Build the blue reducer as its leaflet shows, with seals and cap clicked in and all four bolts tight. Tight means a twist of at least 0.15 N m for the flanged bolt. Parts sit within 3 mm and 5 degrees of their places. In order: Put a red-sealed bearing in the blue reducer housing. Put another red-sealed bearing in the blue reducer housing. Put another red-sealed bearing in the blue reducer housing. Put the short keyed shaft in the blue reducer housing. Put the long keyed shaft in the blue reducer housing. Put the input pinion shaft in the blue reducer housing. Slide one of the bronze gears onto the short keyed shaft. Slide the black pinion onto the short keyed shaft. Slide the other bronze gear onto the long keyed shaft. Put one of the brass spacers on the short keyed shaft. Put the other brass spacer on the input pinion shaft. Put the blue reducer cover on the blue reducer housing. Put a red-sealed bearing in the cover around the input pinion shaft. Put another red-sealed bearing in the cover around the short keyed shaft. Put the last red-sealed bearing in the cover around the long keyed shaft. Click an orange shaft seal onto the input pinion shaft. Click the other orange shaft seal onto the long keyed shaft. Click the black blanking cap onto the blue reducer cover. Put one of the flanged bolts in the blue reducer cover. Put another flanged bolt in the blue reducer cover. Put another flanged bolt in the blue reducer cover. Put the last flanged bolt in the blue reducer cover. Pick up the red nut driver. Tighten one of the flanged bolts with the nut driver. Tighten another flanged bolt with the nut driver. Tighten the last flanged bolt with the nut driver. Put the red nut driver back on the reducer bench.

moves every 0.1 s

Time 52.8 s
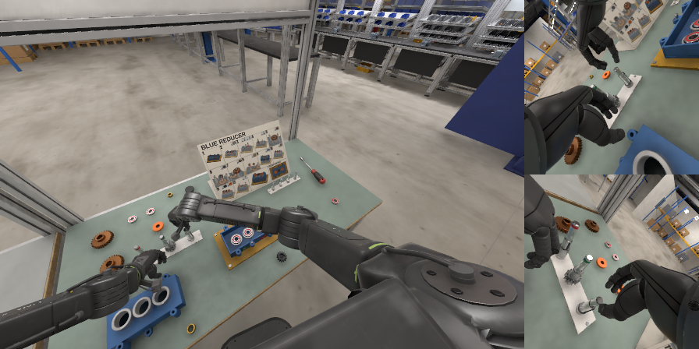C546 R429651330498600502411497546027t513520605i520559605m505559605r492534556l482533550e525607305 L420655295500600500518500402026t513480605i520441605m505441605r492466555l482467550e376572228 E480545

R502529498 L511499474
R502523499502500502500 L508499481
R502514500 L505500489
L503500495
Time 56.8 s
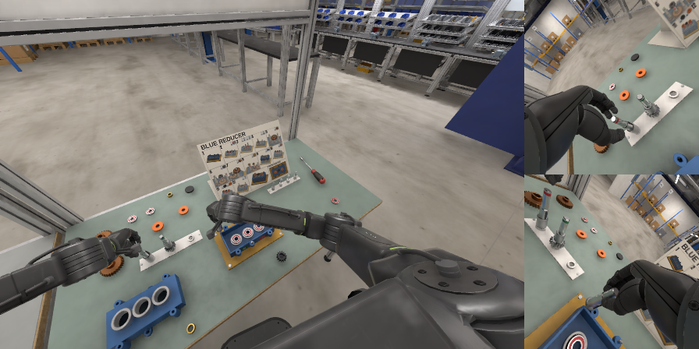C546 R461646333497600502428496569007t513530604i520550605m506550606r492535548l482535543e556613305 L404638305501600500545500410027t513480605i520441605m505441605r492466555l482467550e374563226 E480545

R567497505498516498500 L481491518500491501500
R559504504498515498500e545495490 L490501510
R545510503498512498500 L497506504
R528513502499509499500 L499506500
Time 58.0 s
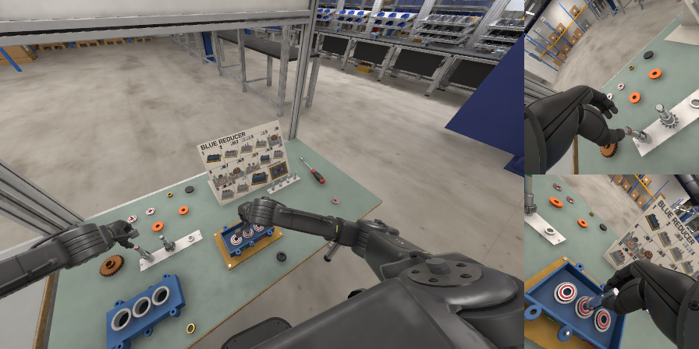C546 R487650335501600500446500584007t512530604i520550605m505550606r491536547l482535543e573612299 L397637311500600500553500415027t513480605i520441605m505441605r492466555l482467550e375563229 E480545

hold
hold
R500499499
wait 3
R501503499503500501500
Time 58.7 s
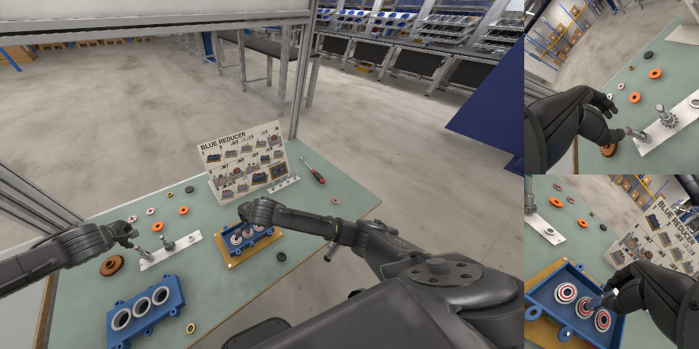C546 R486650335501600500446500584007t512530604i520550605m505550606r491536547l482535543e573612299 L397637311500600500553500415027t513480605i520441605m505441605r492466555l482467550e375563229 E480545

R501506498506500501500
R502509497509500501500
R502508496509500501500
R502506496507500501500
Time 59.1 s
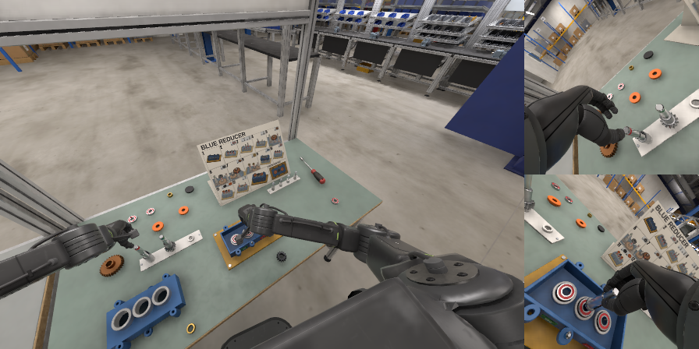C546 R487652334499600509446492584007t512530604i520550605m505550606r491536547l482535543e574614297 L397637311500600500553500415027t513480605i520441605m505441605r492466555l482467550e375563230 E480545

hold
Rt502513496
hold
hold
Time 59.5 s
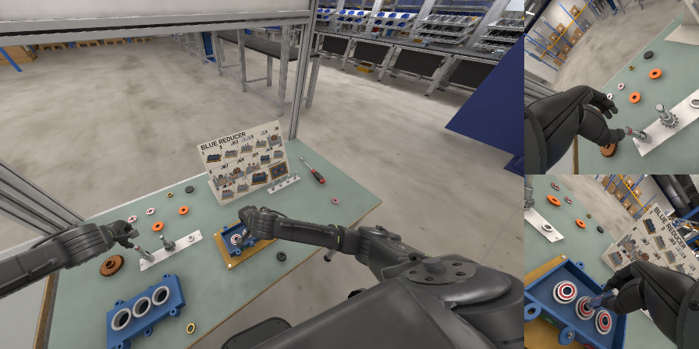C546 R487653334499599511446490584008t513530604i520550605m505550606r491536547l482535543e575614296 L397637311500600500553500415027t513480605i520441605m505441605r492466555l482467550e375563230 E480545

R501501500
R502502499
R502503499
R502503499
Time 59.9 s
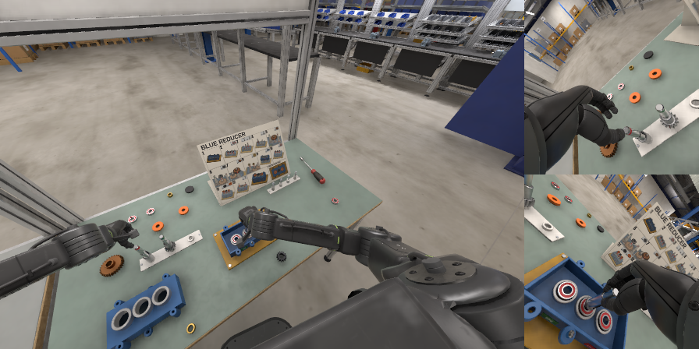C546 R487654334499599511446490584008t513529604i520550605m505549606r491536547l482535543e575614296 L397637311500600500553500415027t513480605i520441605m505441605r492466555l482467550e375563230 E480545

R501504499
R501504499
R501504499
R501504500
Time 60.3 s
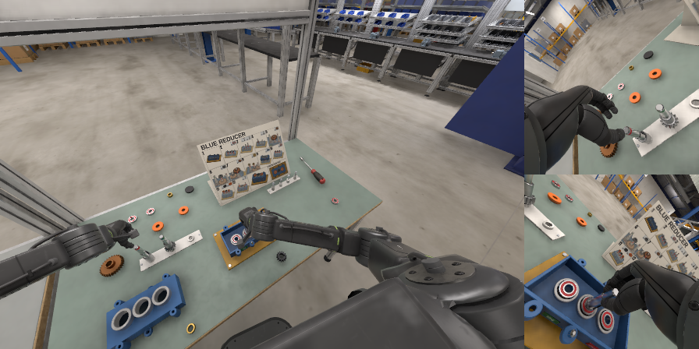C546 R487655334499599511446490584007t513529604i520550605m505549605r491536547l482535543e575615295 L397637311500600500553500415027t513480605i520441605m505441605r492466555l482467550e375563230 E480545

R501504499
R501503499
R501502499
hold
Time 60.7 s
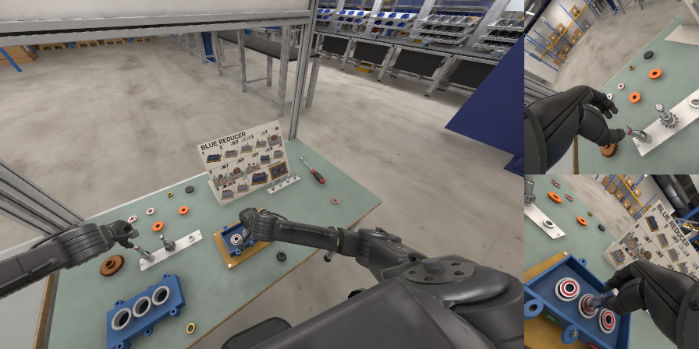C546 R487656334499599511446490584008t513529605i520549605m505549605r491536547l482535543e575615295 L397637311500600500553500415027t513480605i520441605m505441605r492466555l482467550e375563230 E480545

Rt500514496
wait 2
Rt500507498i499497499m500495498 L500510498501499501500
R501502500500501500500t500500499i500499500m500499500 L499522497503499503500e502509505
Rt500499500i500501500m500501500 L499532496504499504500e503512508
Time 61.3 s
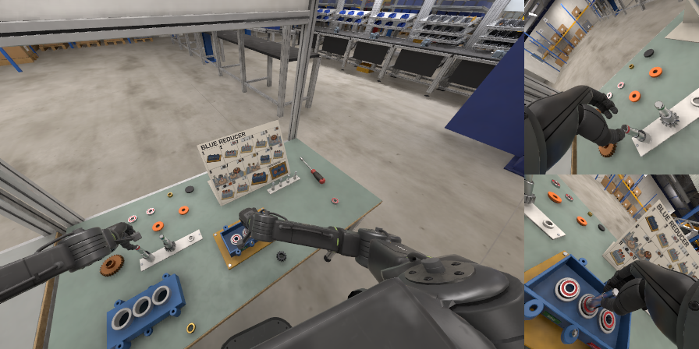C546 R487656334499599511447490584009t513528605i520550605m505549606r491536547l482535543e575615295 L397641311498600501554502416027t513480605i520441605m505441605r492466555l482467550e375564230 E480545

R501499500500500500500t500498500i500502500m500502500 L500535497504499505500e504515510
R501489500t500498500i500502500m500503500 L501530498
R502478499t500501500i500499500m500501500 L502523499t500496500i500502500m500502500
R505470496499500500500t500495500i500505500m500505500r500500501l500500501 L502513499t500494500i500504500m500504500
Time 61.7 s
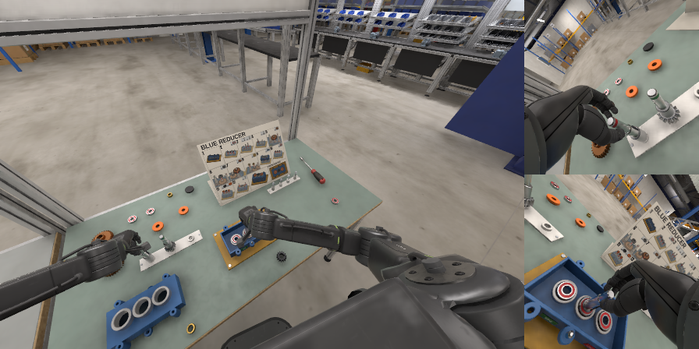C546 R487653334499599511447490584013t513526605i520552605m505552605r491536547l482535543e575615295 L397651310495600504554506416024t513478605i520442605m505442605r492466555l482467550e376569233 E480545

R511471492498500500500t500493500i500507500m500507500r500499504l500500502 Li500504500m500504500
R522481485497500500500r500499503l500499502e521488501 L501501499t500495500i500504500m500504500
R534495477496500500500r500498505l501498505e533487493 Lt500495500i500504500m500504500
R543508471495500499500r500500503l500499503 Lt500495500i500504500m500504500
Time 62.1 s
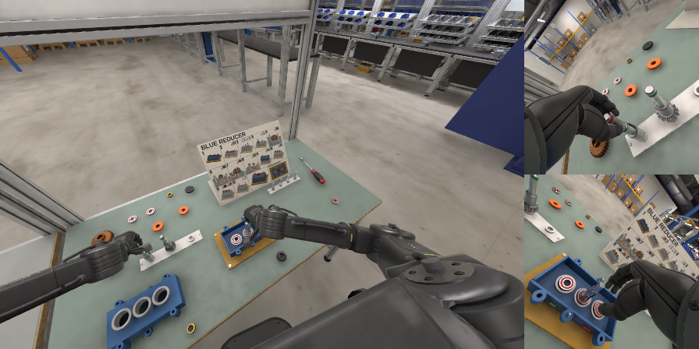C546 R494647329499600508447493584026t513520605i520558605m505559606r491534552l482533547e581611296 L397652310495600504554507416012t513472605i520447605m505447605r492466555l482467550e377570233 E480545

R547517468494500499500r500501503l500500503 Lt500495500i500505500m500505500
R545519469494500499500r500500502 Lt499500500i500505500m500502500
R539518473495500499500l501500502 Li500505500m500499500
R529514479496499499500 Lt500492498i499501500m500502499
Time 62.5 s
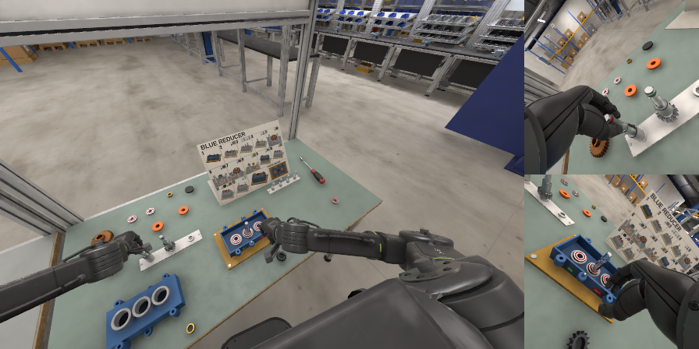C546 R508653320500600502447498585027t513519605i520559605m505559606r491534554l482533549e595606289 L396651310495600504554507416010t512472605i520452606m505448605r492466555l482467550e376570234 E480545

R520510485r500499501 Lt501486496i499502499m500505498r500500498l500500498
R512506491498500500500 L500496499t502486495i499502498m500506497l501500498
L500493499t502488496i499505498m500508497r500500497
L500489499l501500498
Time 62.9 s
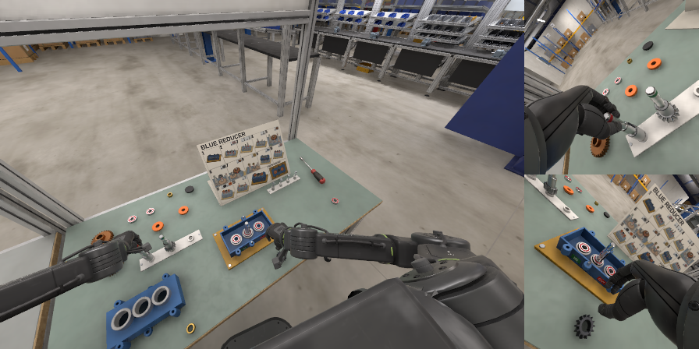C546 R512655317500600500446500584027t513519605i520559605m505559606r491534555l482533550e600603286 L396650310495600504554506416007t513469604i520450605m505448605r492466553l483467548e376569233 E480545

L501486499t501488496i499506498m500509497r500500498
L501482499t501486495i499506498r500500498l500500498
L501480499t501484494i499507497m499509496r500500498l500500498
L501484499r500500498
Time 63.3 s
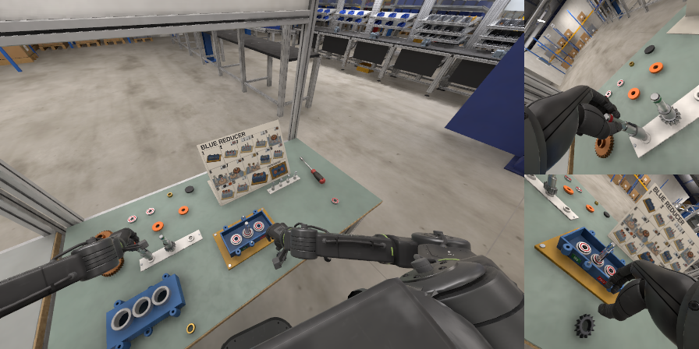C546 R512655317500600500446500584027t513519605i520559605m505559606r491534555l482533550e600603286 L397645310495600504554507416006t514469605i520452605m505449606r492467551l482467545e376568232 E480545

Lr500500498l500500498
Li498505498r500499498l500499498
hold
hold
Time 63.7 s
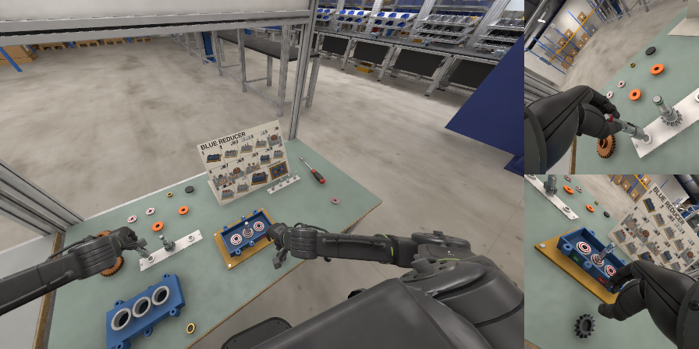C546 R512655317500600500446500584027t513519605i520559605m505559606r491534555l482533550e600603286 L397644310495600504554507416006t514469605i519451605m504449606r492466548l482466543e376567231 E480545

R513499504 L510491500500505500500
R525499508 L520484500499510500500t500485495m500509496r500499499l500499499
R537500513 L537481502499516500500
R541500514 L550482503499520501500e502493515
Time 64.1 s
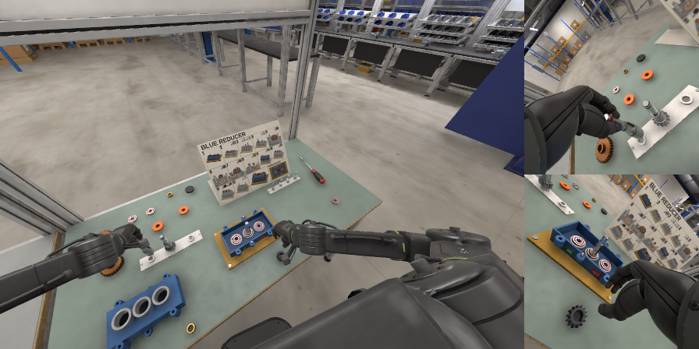C546 R520655320500600500446500584027t513519605i520559605m505559606r491534555l482533550e605598286 L404640311495600504544506411006t513469605i519451605m504449606r492465548l482465543e376566231 E480545

R537500512 L560484503498523500500
R528499509 L563485503498524500500t500485494r499499499
R516499505 L564485504498524500500
L564486504498524500500e511497534
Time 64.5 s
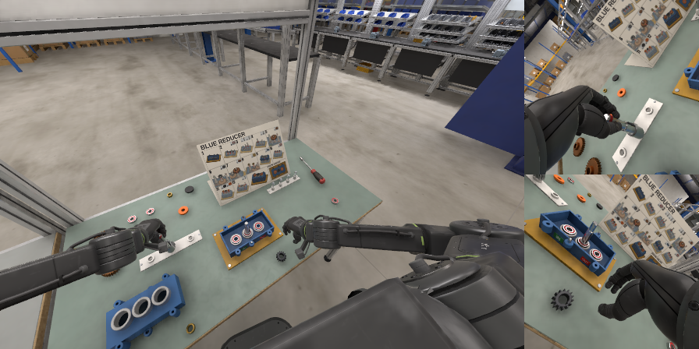C546 R528655323500600500446500584027t513519605i520559605m505559606r491534555l482533550e610588285 L424635312495600503519504402006t513468605i519451605m504449606r491464547l482465542e377565239 E480545

L564486505499524500500e513495537
L563486507499524499500e516494539
L563485510499524499500e520492542
L562485514498525499500
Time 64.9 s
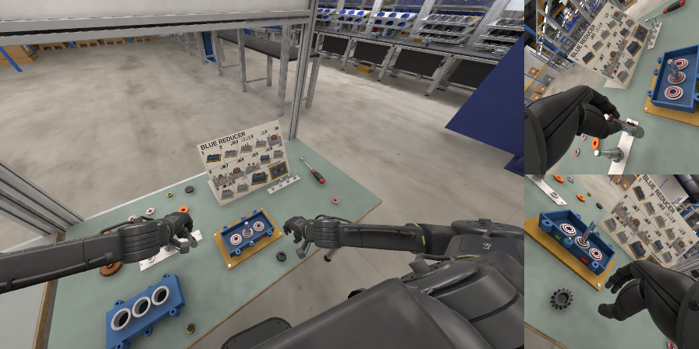C546 R528655323500600500446500584027t513519605i520559605m505559606r491534555l482533550e611588285 L442632314496600503495503400006t513468605i519451605m504449606r491464547l482465542e382563251 E480545

L562485517498525499500
L561485520499525499500
L559485523499524499500e533487543
L558485525499524499500t499486494m501510495e536483542
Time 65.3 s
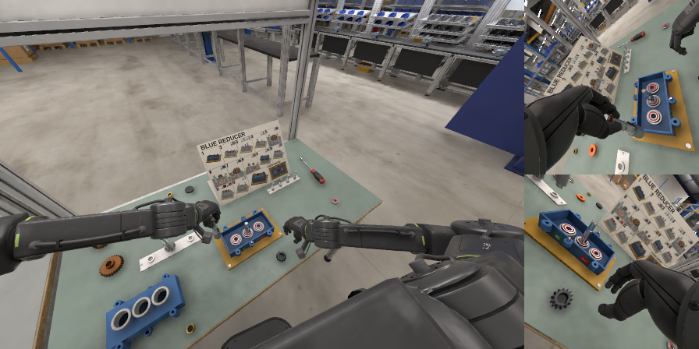C546 R528655323500600500446500584027t513519605i520559605m505559606r491534555l482533550e611588285 L464627322497600501465500407006t513468605i519451605m504449606r491464547l482465542e391560266 E480545

L557485528499524499500e539482541
L556486530500524499500e542483537
L556491531500524499500
R500499499 L555498531500524499500i500504499
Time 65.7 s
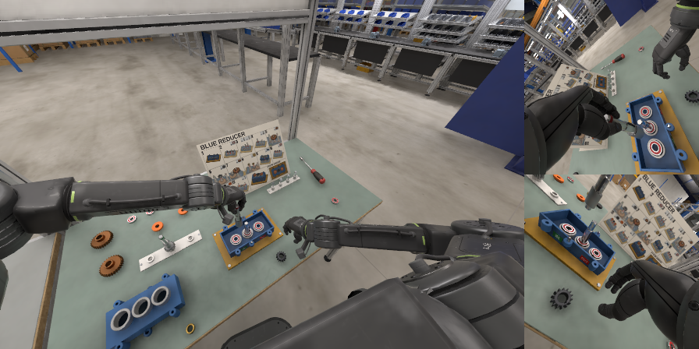C546 R528655323500600500446500584027t513519605i520559605m505559606r491534555l482533550e611588285 L483624332498600500440499420006t512469604i519452604m506449605r491464547l482465542e405554279 E480545

L550512529500524498500
L543525525500524498500
L530535518500521498500
L518539511501518498500
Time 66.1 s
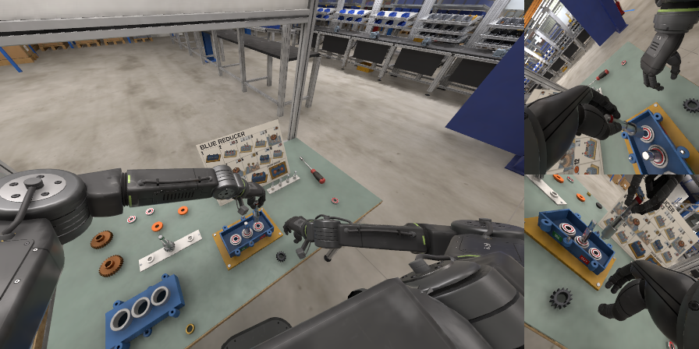C546 R528655323500600500446500584027t513519605i520559605m505559606r491534555l482533550e610588285 L496632339499600499421498438006t512469604i520452605m506449606r491464547l482465542e419558287 E480545

L508533505501513499500e516527504
L502525502501509499500e511520502
L500514500e505512500
Le504507501
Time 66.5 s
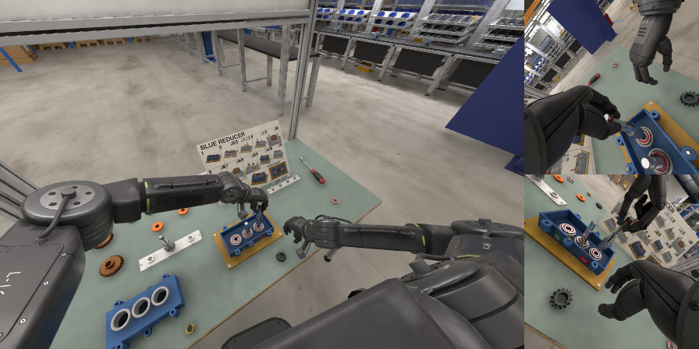C546 R528655323500600500446500584027t513519605i520559605m505559606r491534555l482533550e611588285 L498640341500600500416499446006t512469604i520452605m506449606r491464547l482465542e424566288 E480545

hold
hold
hold
Lt501485495m499511495
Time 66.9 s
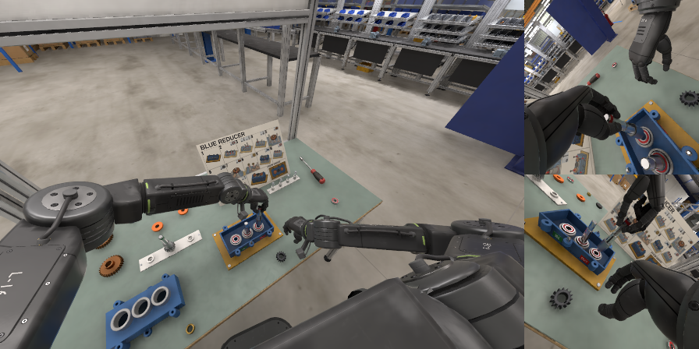C546 R528655323500600500446500584027t513519605i520559605m505559606r491534555l482533550e610588285 L498641341500600500415500447006t513469604i520452605m506449606r491464547l482465542e424566288 E480545

L498499498
R498499498 L497499497
L497498497
hold
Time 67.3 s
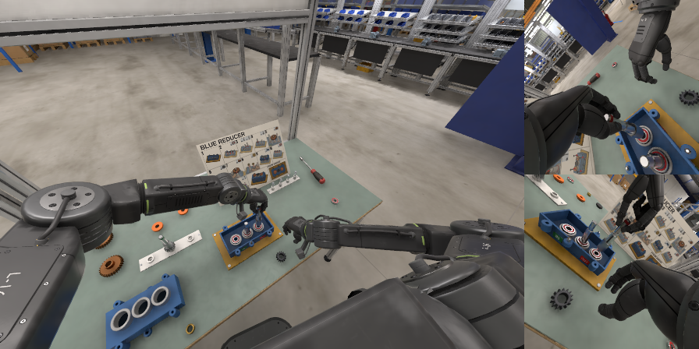C546 R528655323500600500446500584027t513519605i520559605m505559606r491534555l482533550e610588285 L497641341500600500416500446006t513469605i520452605m505449606r491464547l482465542e423566288 E480545

R499500498
hold
hold
hold
L498504497503500499500
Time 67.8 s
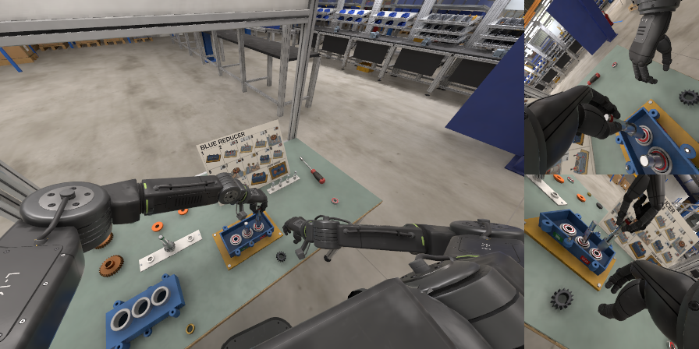C546 R528655323500600500446500584027t513519605i520559605m505559606r491534555l482533550e610588285 L497641341500600500416500446006t513469605i520452605m505449606r491464547l482465542e423566288 E480545

L497508496506500498500
L497510495
L498509496503500498500
L499508497
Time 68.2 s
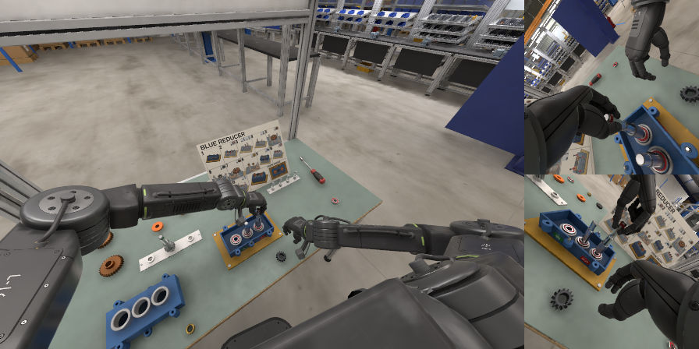C546 R528655323500600500446500584027t513519605i520559605m505559606r491534555l482533550e610588285 L497644340502600505416504447006t513469605i520452605m505449606r491464547l482465542e422568287 E480545

L499508498
L500506498
L500505498
L500504498
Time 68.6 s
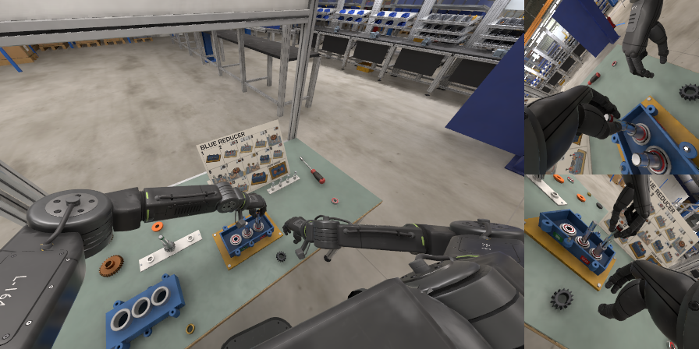C546 R528655323500600500446500584027t513519605i520559605m505559606r491534555l482533550e610588285 L497647340502600505416504447006t513469605i520452605m505449606r491464547l482465542e422570287 E480545

L499503498
hold
hold
hold
L500500498501501500500t501489496i499502499m499509496
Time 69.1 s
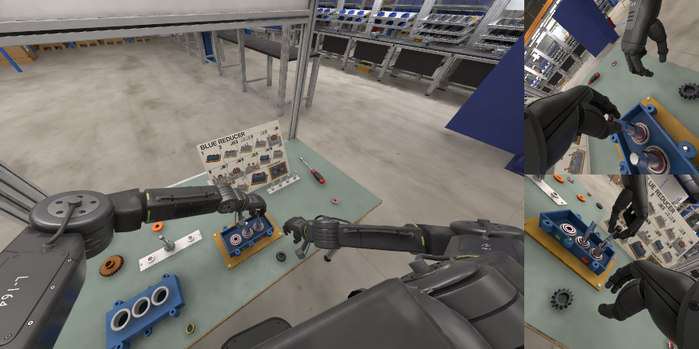C546 R528655323500600500446500584027t513519605i520559605m505559606r491534555l482533550e610588285 L497648340502600505416504447006t513469605i520452605m505449605r491464547l482465542e422570287 E480545

Lt500496499i500501500m500503499
Lt500501500i500499500m500499500
L499498498500500500500t500501500i500499500
L499488499t500502500i500498500m500498500
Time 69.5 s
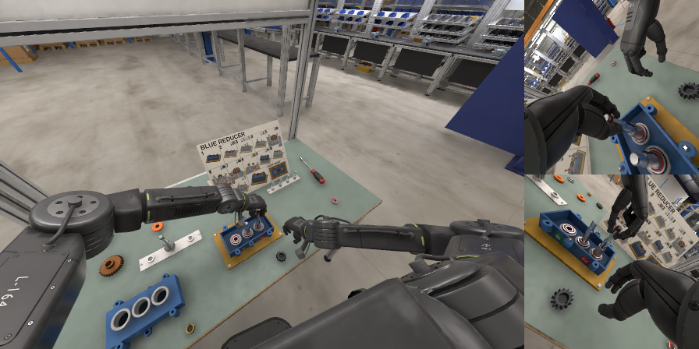C546 R528655323500600500446500584027t513519605i520559605m505559606r491534555l482533550e610588285 L497647340502600505415505447010t513471605i520451605m505447606r491464547l482465542e422570287 E480545

R498498499 L498477499500499500500t500499500i500500499m501500500e495484501
R489495499 L494470497500497500500t500502500i500497500m500497500e489478499
R477491499 L486471494500494500500t500509499i500491500m500492499r500501503l500501502e483477496
R461486499e474528513 L471480490499490500500t500515499i500485500m500487499l500502504e472484489
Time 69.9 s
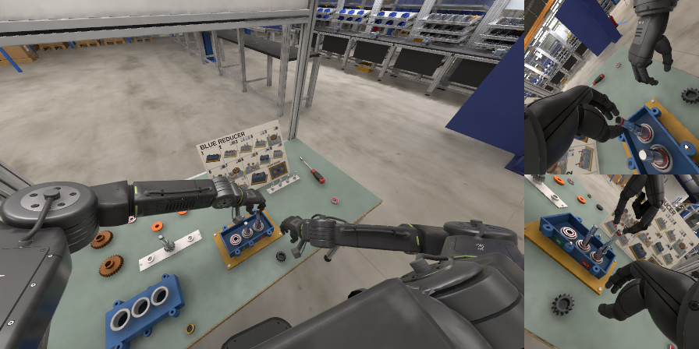C546 R523653323500600500447500585027t513519605i520559605m505559606r491534555l482533550e608590286 L494639339502600506417504444021t513476605i521444605m505441605r491465548l482466544e419564287 E480545

R449481500 L455490486499486499500t500514500i500487501m500488500r500501506l500501503e463492482
R441479501 L443499483499483499500m500494500l501501505
R438478501 L436503481498481499500i499497500
R437477500 L434504480498480499500r500500502
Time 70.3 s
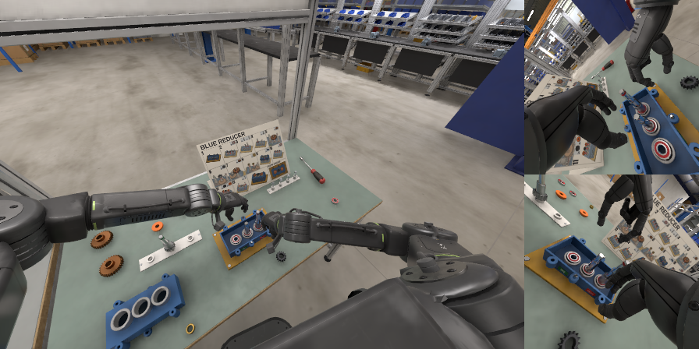C546 R505647323500600500447500585027t513519605i520559605m505559606r491534555l482533550e596603292 L476638334502600505430505429042t513488605i520434605m505433605r491466553l482467549e405563279 E480545

R437477499e440514538 L435504480498480500500
R439478499e442479562 L437505481499480500500r500500501l500500501
R443479500e443451575 L439505482499481500500
R446479502e441439571 L439505482499481500500r500501501
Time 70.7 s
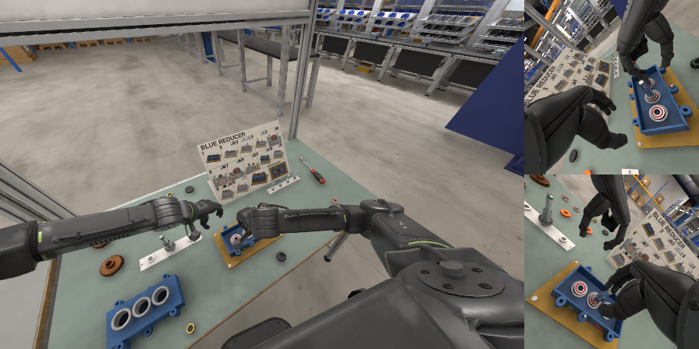C546 R485641323500600500446500584027t513519605i520559605m505559606r491534555l482533550e576602308 L456640329502600504447504415042t513488605i520433605m505433605r491466555l482467550e391567265 E480545

R447479503e437441557 L438505482498481500500
R450480503e440452540 L436505481499480500500
R455482501e447465525 L435505480499480500500
R464485500e459476514 L435505480499480500500
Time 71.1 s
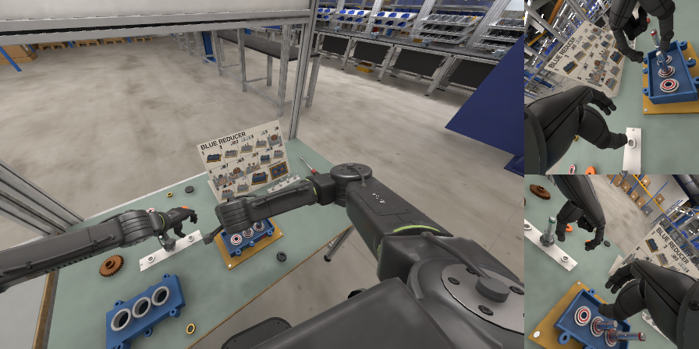C546 R469635324500600500447500585027t513519605i520559605m505559606r491534555l482533550e557586323 L435641323502600503468503405042t513488605i520433605m505433605r491466555l482467550e382567250 E480545

R474489500500500500500e470484508 L435504480499480501500
R485493500 L435505481498480501500
L435506481498480501500
L436509482499480500500
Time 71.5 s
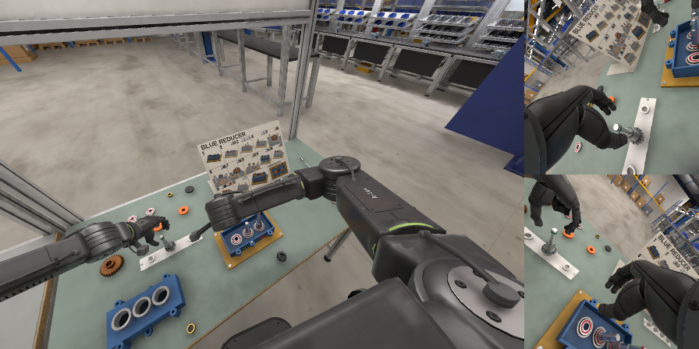C546 R464633324500600500447500585027t513519605i520559605m505559606r491534555l482533550e550582326 L413643317501600501490501401042t513488605i520433605m505433605r491466555l482467550e377566236 E480545

L437513482499480500500
L446519484499481501500e497503481
L456524486499483501500
L470524491499487501500
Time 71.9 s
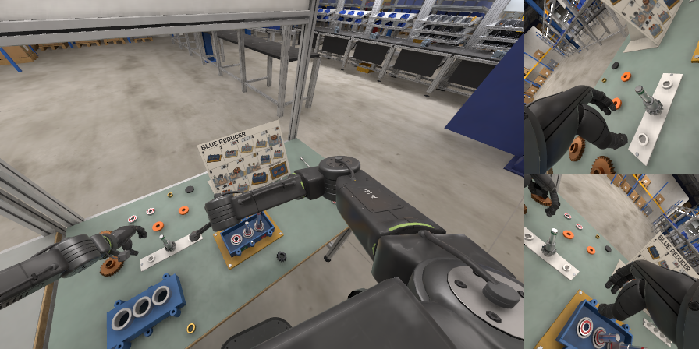C546 R464633325500600500447500585027t513519605i520559605m505559606r491534555l482533550e550582326 L396650312501600501510500401042t513488605i520433605m505433605r491466555l482467550e375567228 E480545

L483522494500491501500
L493515497500494501500
hold
hold
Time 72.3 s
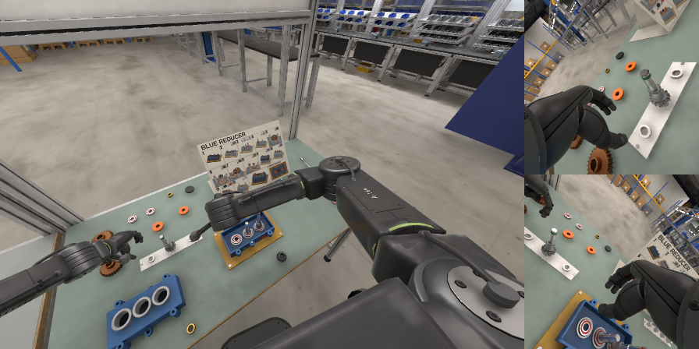C546 R464633325500600500447500585027t513519605i520559605m505559606r491534555l482533550e550582326 L392655311500600500517500401042t513488605i520433605m505433605r491466555l482467550e376570228 E480545

hold
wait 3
R502499500 L503499500
R503499500 L504499501
hold
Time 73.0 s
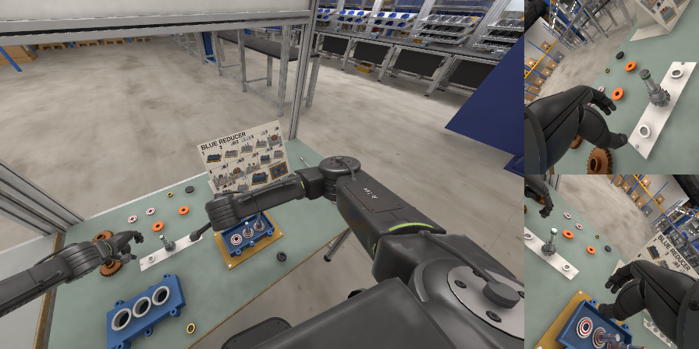C546 R464633325500600500447500585027t513519605i520559605m505559606r491534555l482533550e550582326 L393655311500600500517500402042t513488605i520433605m505433605r491466555l482467550e376571228 E480545

hold
hold
hold
B500502500
B500511500
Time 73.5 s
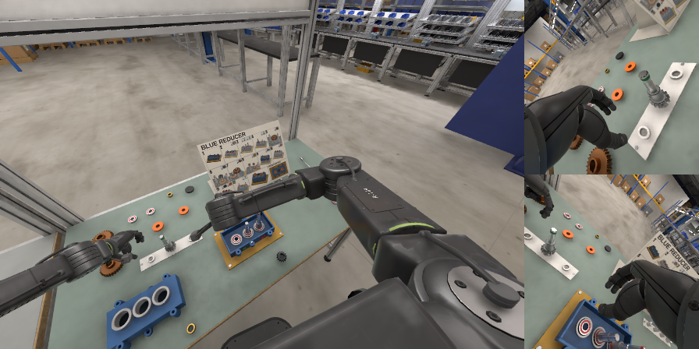C546 R464633325500600500447500585027t513519605i520559605m505559606r491534555l482533550e550582326 L393655311500600500517500402042t513488605i520433605m505433605r491466555l482467550e376571228 E480545

R501500499 B501525500
B502538501
B502546501
B501549501
